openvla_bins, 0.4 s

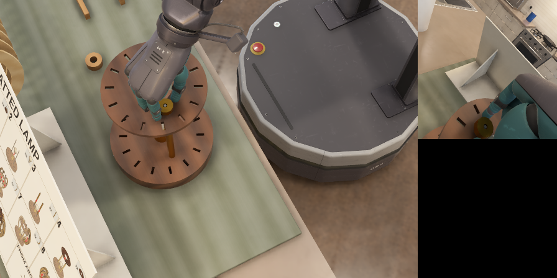R -69 -54 1113, 5 41 91, -69 67 -27, 11, tips 15 26 122, 16 70 123, 6 35 81, -8 30 74, -17 32 65. Base. Camera 2163, -1 -41 -91

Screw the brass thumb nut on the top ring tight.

128 128 128 128 128 128 0 122 138 128 135 118 126 128 128 128 128 128 128 128 128 128 128 128 128
